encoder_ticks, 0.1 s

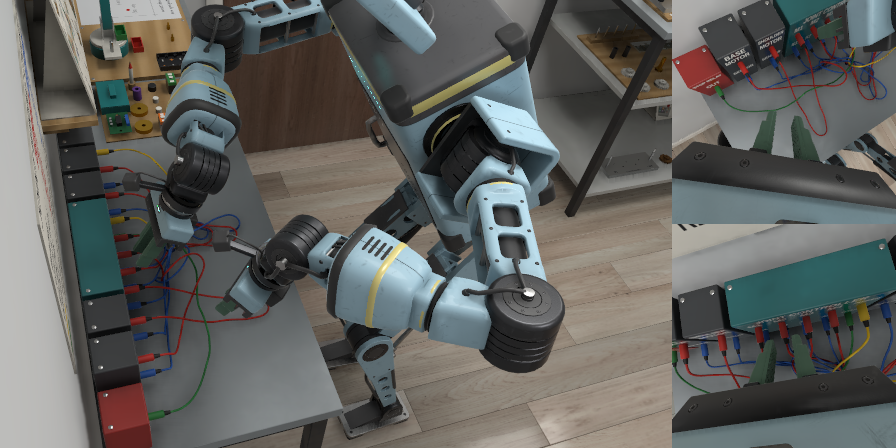R joints 117 -7 -98 71 61 -77 84, 591 109 120, 50 0 -87, 0 -100 0, 23. L joints 141 74 -116 124 88 -54 9, 483 285 176, 37 -32 -87, -67 -75 -1, 23. Torso joints 387. Base. Camera 668 963 1110, -32 -62 -72, -94 33 13
3374,1968,930,2853,2739,1173,2999,23,3652,2884,733,3464,3045,1428,2155,23,387,0,0,2048

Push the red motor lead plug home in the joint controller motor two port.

3364,1963,927,2835,2734,1183,2990,23,3651,2884,733,3464,3046,1429,2155,23,387,0,0,2048
